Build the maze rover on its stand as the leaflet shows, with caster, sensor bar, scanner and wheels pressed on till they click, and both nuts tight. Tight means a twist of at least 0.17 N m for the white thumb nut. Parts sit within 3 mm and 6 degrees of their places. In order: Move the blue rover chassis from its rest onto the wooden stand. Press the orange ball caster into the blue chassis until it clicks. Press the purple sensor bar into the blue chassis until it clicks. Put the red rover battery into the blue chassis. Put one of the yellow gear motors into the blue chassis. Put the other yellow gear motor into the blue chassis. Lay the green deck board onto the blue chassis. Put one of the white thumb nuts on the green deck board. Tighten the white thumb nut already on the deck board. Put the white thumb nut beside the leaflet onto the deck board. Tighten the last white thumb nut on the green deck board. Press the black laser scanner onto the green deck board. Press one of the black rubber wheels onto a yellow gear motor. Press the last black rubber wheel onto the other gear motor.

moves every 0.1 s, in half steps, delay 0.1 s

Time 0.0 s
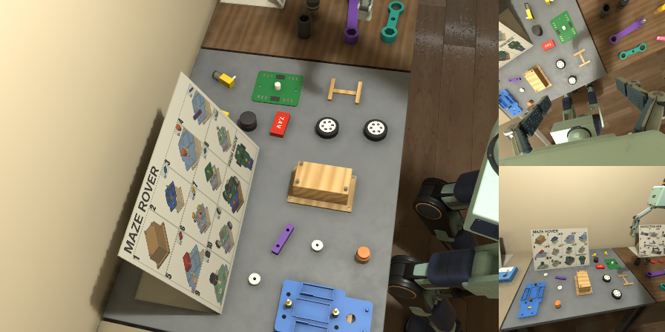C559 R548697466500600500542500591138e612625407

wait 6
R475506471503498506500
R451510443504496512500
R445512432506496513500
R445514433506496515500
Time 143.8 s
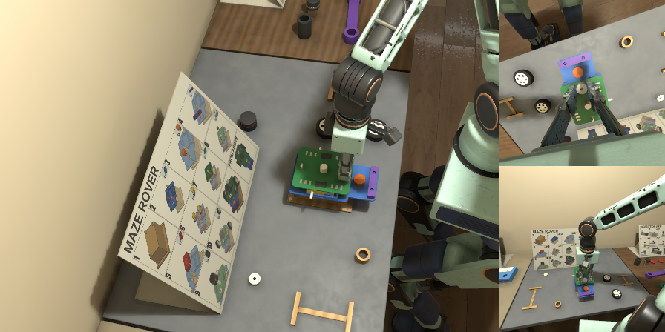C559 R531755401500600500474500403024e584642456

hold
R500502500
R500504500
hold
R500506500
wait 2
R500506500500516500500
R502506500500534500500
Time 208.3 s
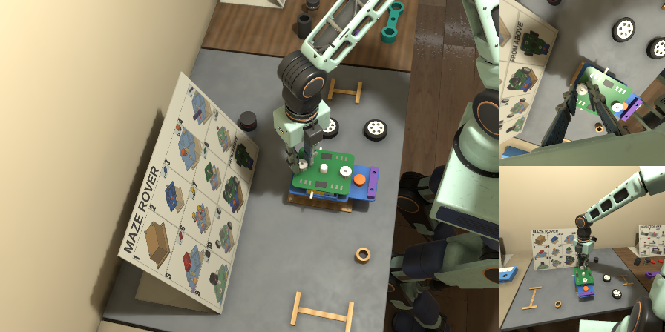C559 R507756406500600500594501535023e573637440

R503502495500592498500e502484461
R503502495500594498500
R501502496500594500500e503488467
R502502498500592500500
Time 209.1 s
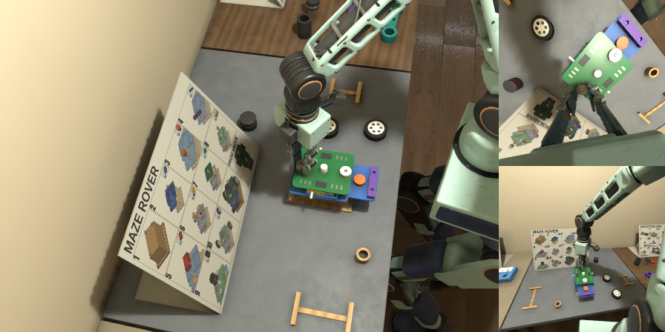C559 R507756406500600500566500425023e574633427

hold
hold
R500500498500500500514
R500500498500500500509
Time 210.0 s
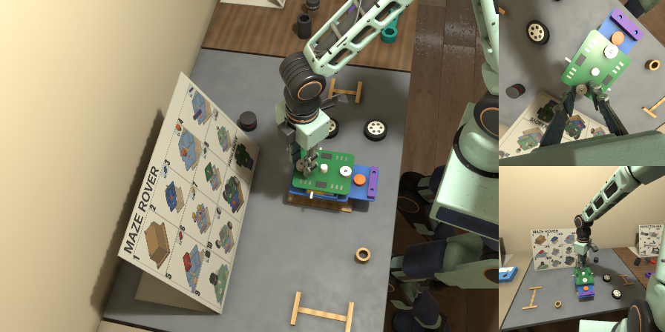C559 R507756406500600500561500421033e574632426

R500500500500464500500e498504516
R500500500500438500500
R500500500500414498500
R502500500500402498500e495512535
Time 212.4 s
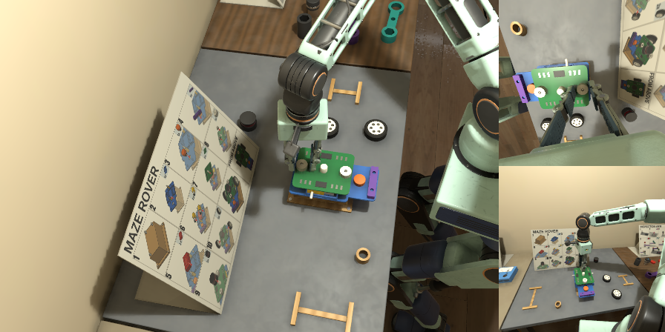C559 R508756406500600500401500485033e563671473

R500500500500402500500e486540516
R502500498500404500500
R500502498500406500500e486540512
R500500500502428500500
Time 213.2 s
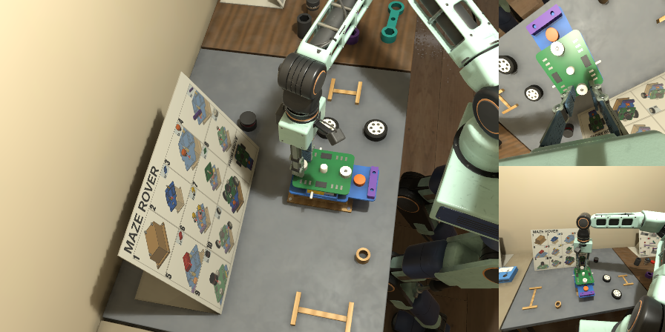C559 R507756406500600500455500411033e559681476

hold
R500500500500500500487
hold
hold
hold
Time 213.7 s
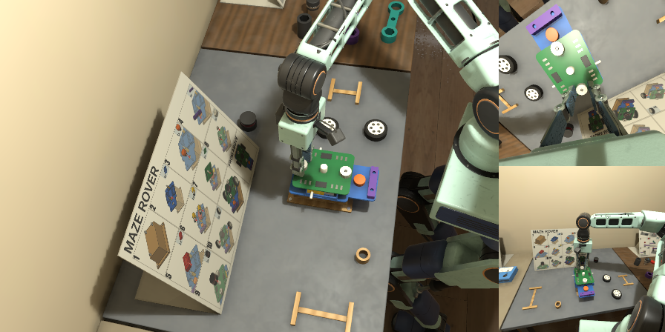C559 R508756406500600500455500411024e559681476

hold
hold
R500502500500516500500e500500500
R500502500500536500500
R500502500500558500500
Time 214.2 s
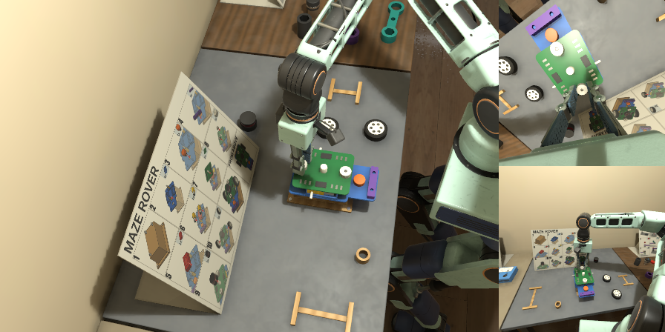C559 R508756406500600500448500415024e560680476

R500502500500578500500e509472491
R500504500500588500500
R500504500500588500500e510466486
R502504500500586500500
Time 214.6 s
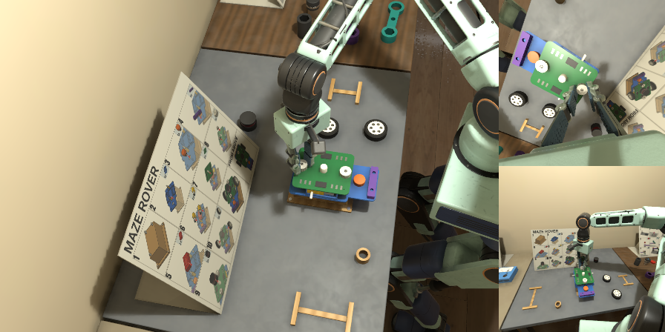C559 R508756406500600500413500451024e561675474

R502504502500586500500e510466484
R502504502500586500500
R502504500500586498500
R502504500500588498500e511464476
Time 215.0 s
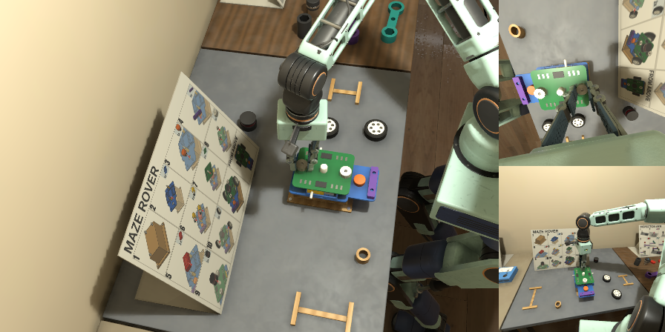C559 R508756405499600500403499523024e564665469

R502504500500590500500
R504502499500586500500e510464474
R504502499500588498500
R504504499500588498500
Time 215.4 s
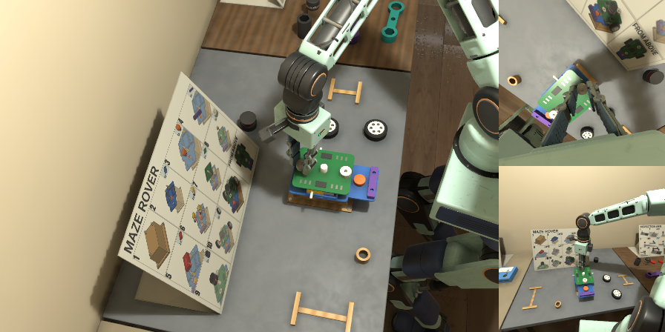C559 R507756405499600500432500574024e566658465

R504504499500586498500e509466466
R504502499500586498500
R506502497500586498500e509466464
R506502497500566500500
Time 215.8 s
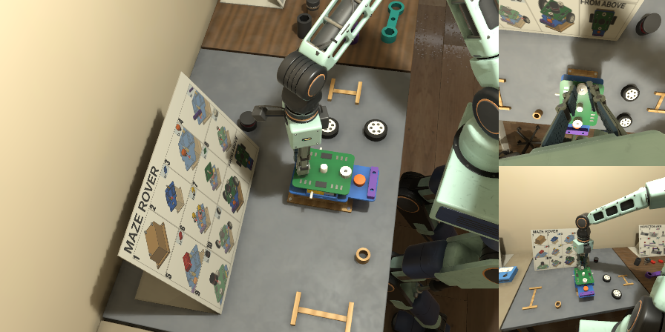C559 R507756405499600500493500600024e569650457

R504502497500542498500
R504502497500520498500
R504502497500506498500
hold
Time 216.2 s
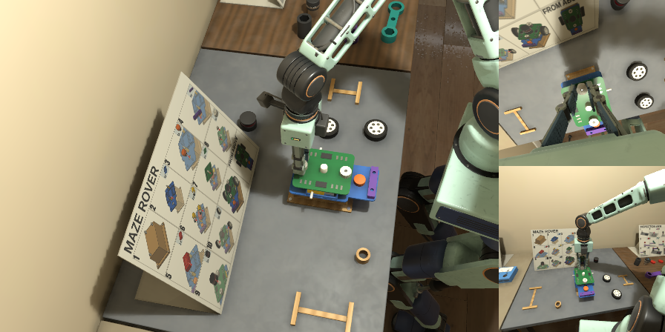C559 R507756405500600500529500596024e570646453

hold
R504502497500514500500
R504502497500534500500e502492488
R504502497500554498500
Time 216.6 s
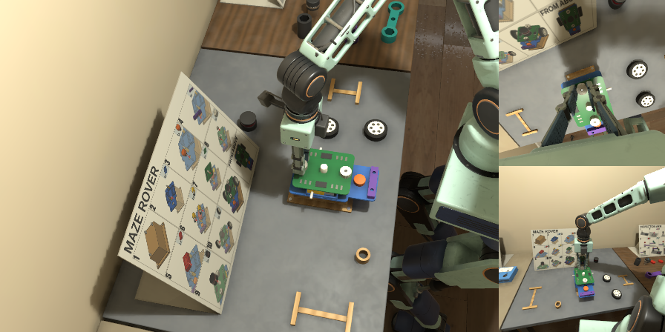C559 R507756405499600500538500593024e570644451

R504502497500572498500
R504502497500580500500e506474461
R503502495500584500500
R503502495500582498500
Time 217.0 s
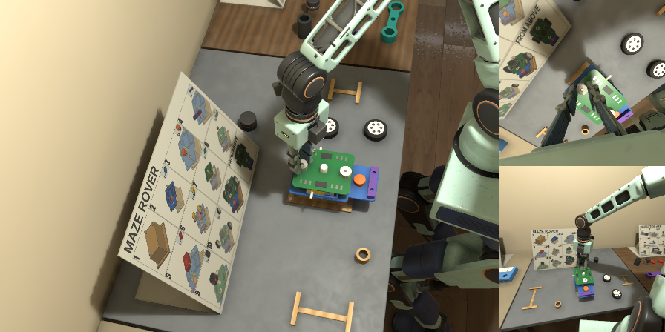C559 R507756406499600500575500566024e572641445

R503502495500582498500e504482463
R503502495500582500500
R501502496500584500500e503486467
R501504496500584500500
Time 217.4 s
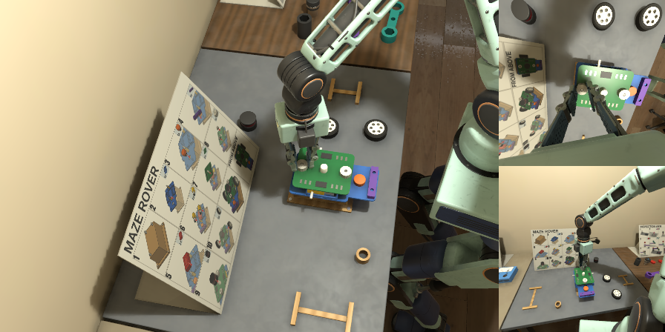C559 R507756406500600500600500508024e573636437

R501504496500582500500
R501502496500582500500
R501502496500578500500e503492477
R501502496500562500500
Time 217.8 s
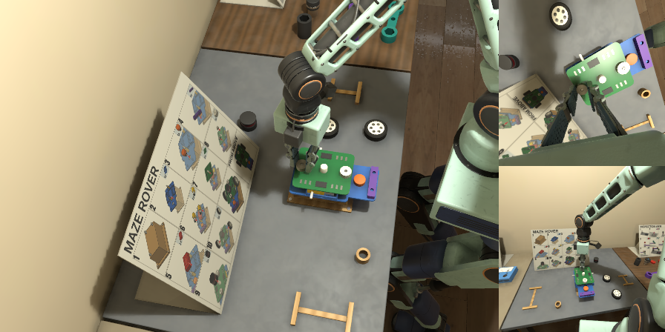C559 R507756406500600500581500441024e574633428

R501502496500544500500
R501502496500522500500
hold
hold
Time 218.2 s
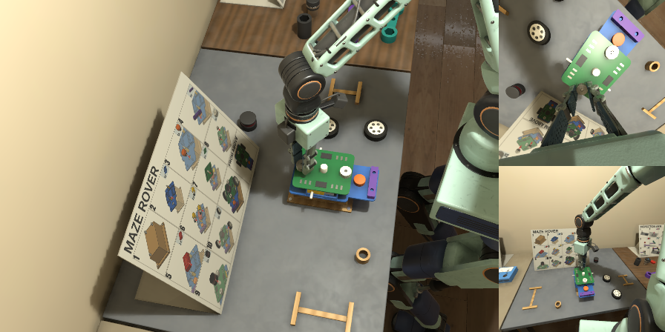C559 R507756406500600500562500421024e574633427

R499502496500498500515
R499502496500498500509
hold
R502500500
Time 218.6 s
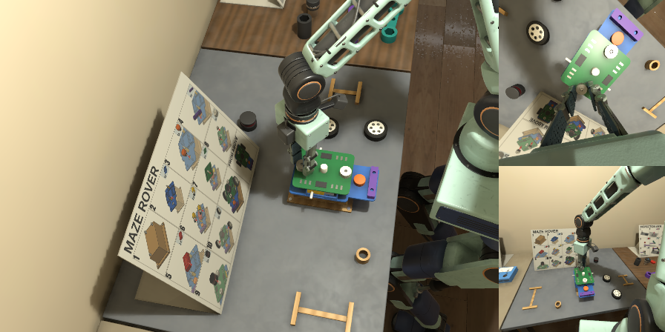C559 R507756406500600500561500421033e574633427

hold
hold
hold
R500500500500484500500
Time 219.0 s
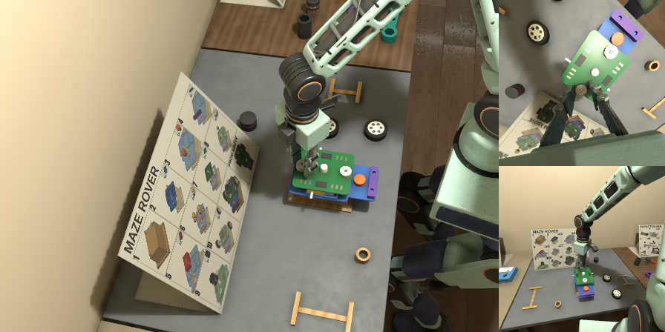C559 R507756406500600500562500421033e574632426

R500498500500466500500
R500498500500438500500e499506522
R500500500500416500500
R500502502500408500500
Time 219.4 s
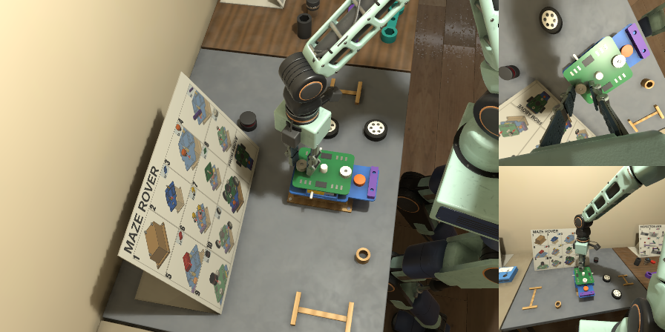C559 R507756405500600501590500456033e574634430

R500502500500404500500e496514539
R500500500500404500500
R500500502500404498500
R500500500500404498500e493524546
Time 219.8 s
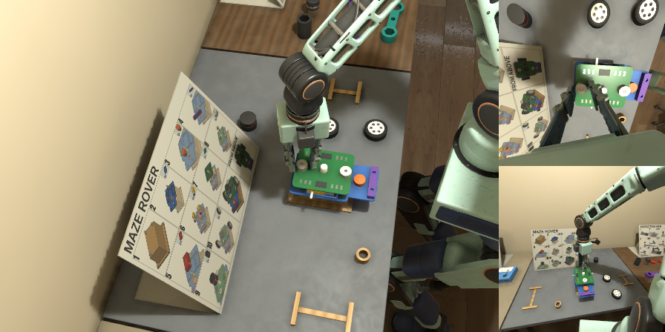C559 R507756405500600501598500519033e573636437

R498500500500406500500
R498500500500406500500e493528548
R500500498500406500500
R500502500500404500500e489534550
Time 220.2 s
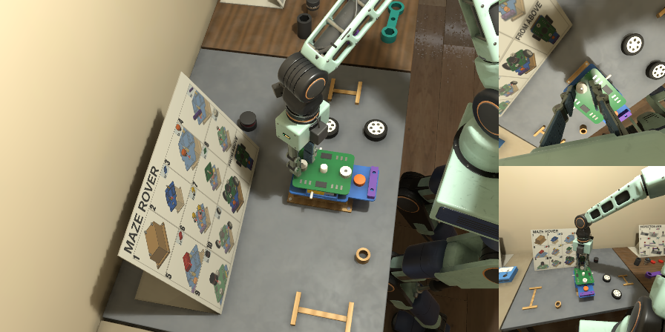C559 R507756405500600500553500585033e571643449

R500502500500404500500
R500500500500404498500
R502500500500406498500e486540543
R500500500500406500500
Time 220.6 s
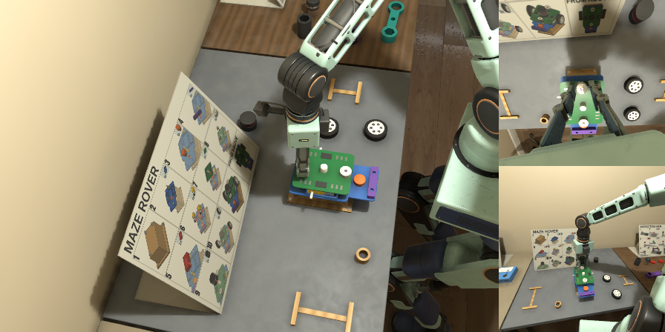C559 R508756405500600500491500600033e569649456

R500502500500406500500e488544538
R500502498500404500500
R500500500500404500500e485546533
R500500500500404500500
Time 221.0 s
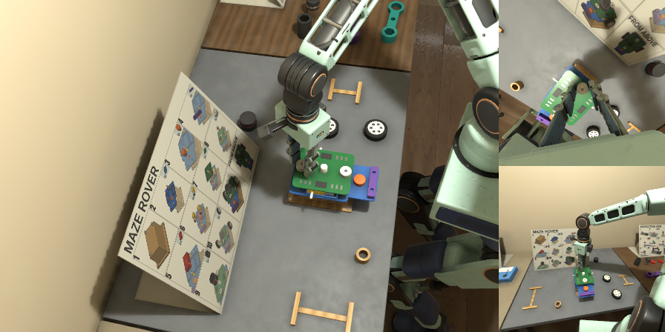C559 R508756405500600500427500568033e566658465

R500502500500404500500
R500500500502404500500e485544522
R500500500502404500500
R500502500500404500500
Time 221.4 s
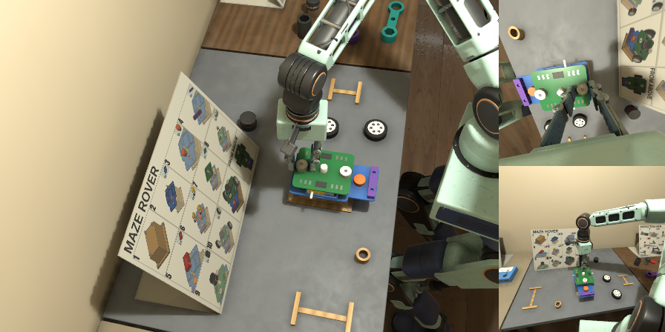C559 R508756406500600500400500492033e563670472

R500502500500406500500e487540518
R500500500500406500500
R500500500500408500500e488538514
R502500500500430500500
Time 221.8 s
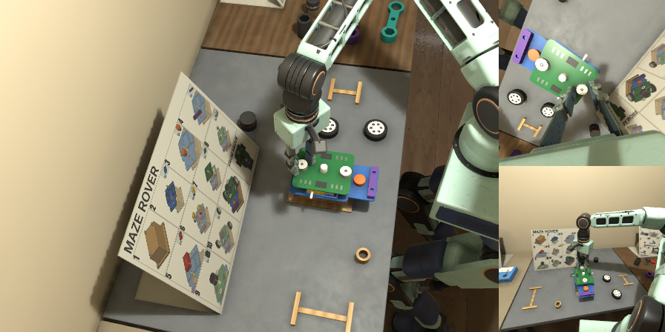C559 R507756406500600500425500434033e561677475

R502500500500456500500
R500500500500476500500
R500500500
hold
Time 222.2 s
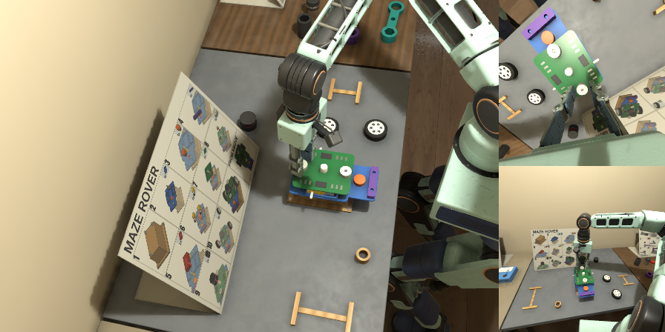C559 R508756406500600500447500415033e560681477

hold
R500500500500500500487
hold
hold
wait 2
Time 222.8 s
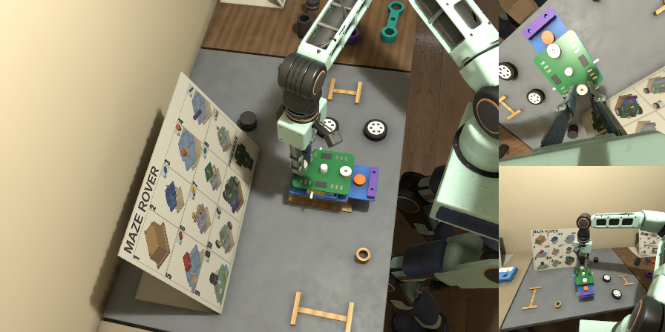C559 R508756406500600500447500415024e560681476

R500500500500502500495
hold
hold
R500502500500514500500
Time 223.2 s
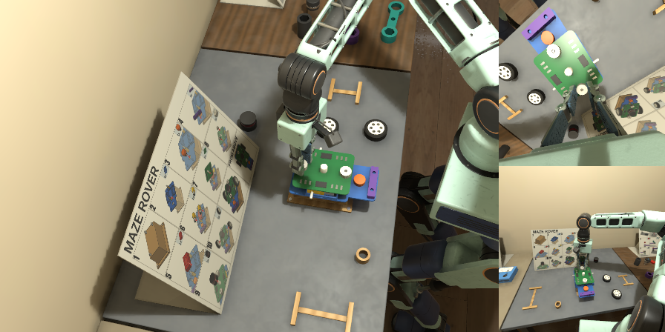C559 R508756406500600500447500415024e560681476

R500502500500534500500e501492496
R500502500500558500500
R500502500500578500500e506472489
R500502500500586500500
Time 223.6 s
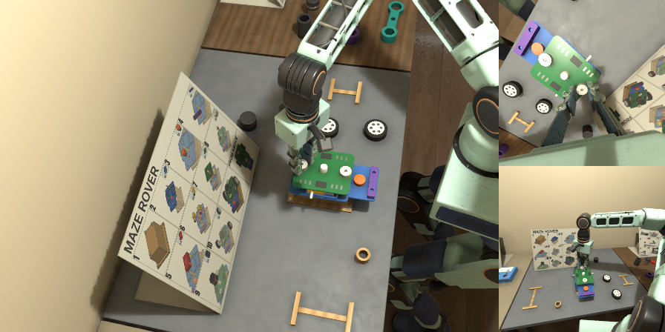C559 R508756406500600500417500444024e561677475

R500502500500588500500e510466484
R502502500502588500500
R502502500500588500500e509464482
R502502500500588500500
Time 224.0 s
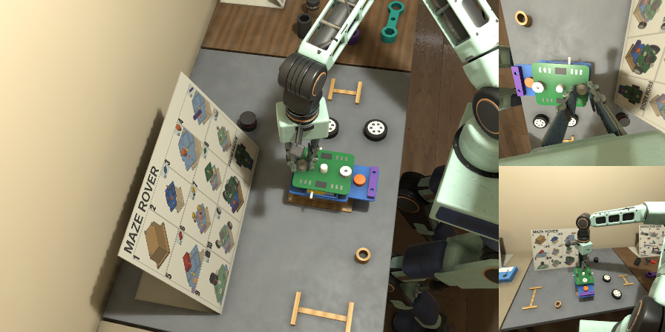C559 R508756406499600500400499508024e563669472

R502502502500588498500
R502502500500588498500e511464476
R504502499500588498500
R504502499500586498500e510464472
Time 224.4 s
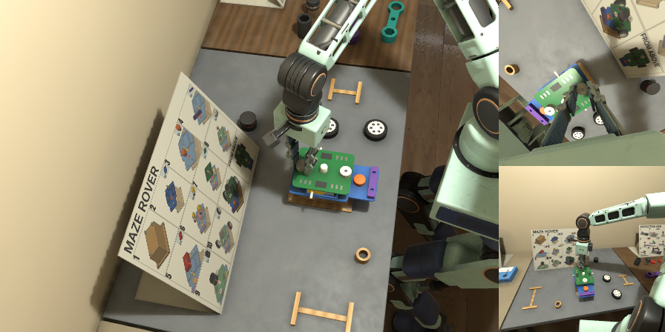C559 R507756405499600500422500562024e565662468

R504502499500586498500
R504502499500588498500e509462466
R504502497500588498500
R504502497500586498500e509464464
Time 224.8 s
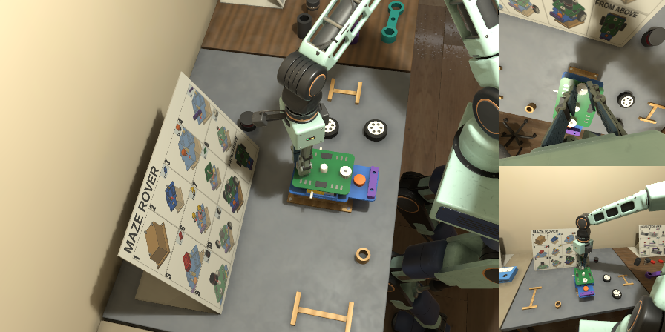C559 R507756405499600500477500597024e568653461

R506502497500582498500
R506500497500566500500e508476471
R506500497502544500500
R504500497500522498500
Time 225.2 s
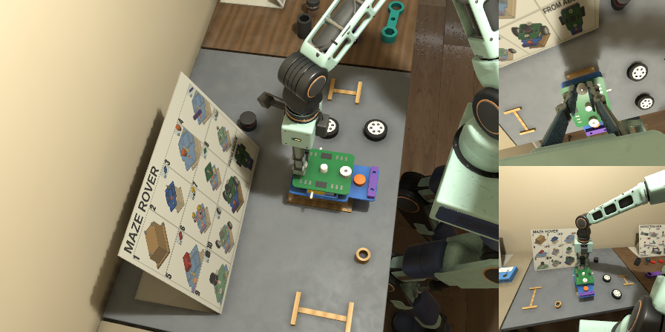C559 R507756405499600500535500594024e570645452

R504500497500506498500
hold
hold
R504500497500514498500
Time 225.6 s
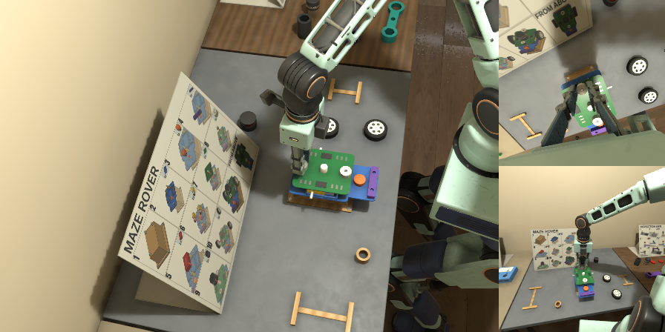C559 R507756405499600500538500593024e570645452

R504500497500532498500
R504500497500550500500
R502500498500560500500e504482473
R500500498500566500500
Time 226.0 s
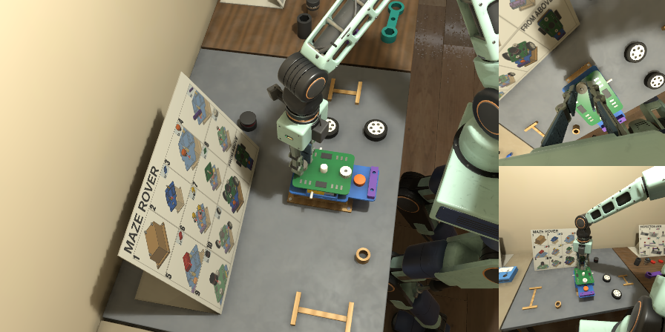C559 R507756405500600501567500574024e571642447

R500500500498568500500
R500500500500568500500e506484473
R500500500500566500500
R500500502500554500500
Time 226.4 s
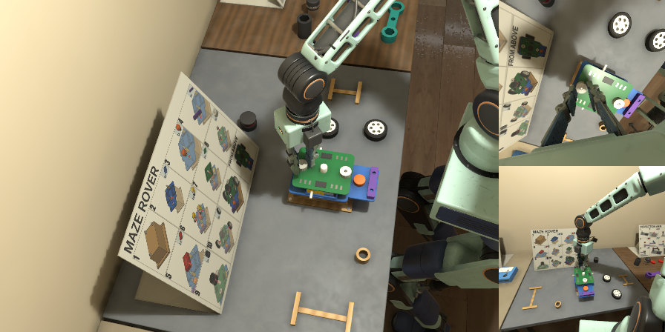C559 R507757405500600500595500532024e572638441

R502500500500540500505
R502500500500522500504
hold
hold
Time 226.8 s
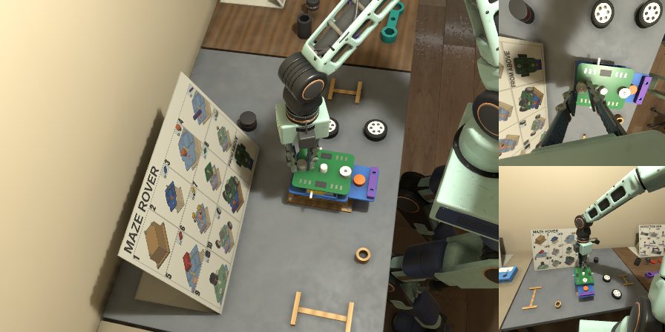C559 R507757405500600500599501514023e573637438

hold
R502500502
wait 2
R502500502502516500500
R502500502502534498500
R502500502500548498500e500494486
R502500502500560500500
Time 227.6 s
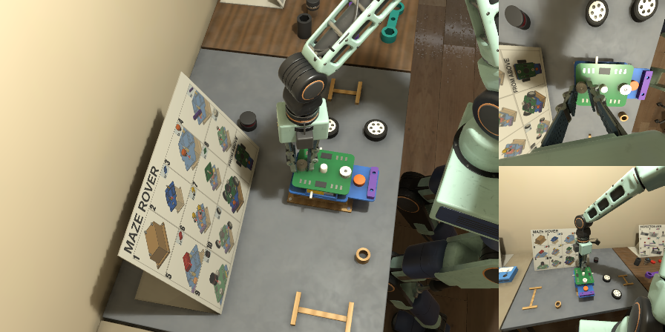C559 R507757405500600500600500502024e573636436

R502500502500568500500
R504502499500566500500e503492477
R504502499500554498500
R504502501500540498500
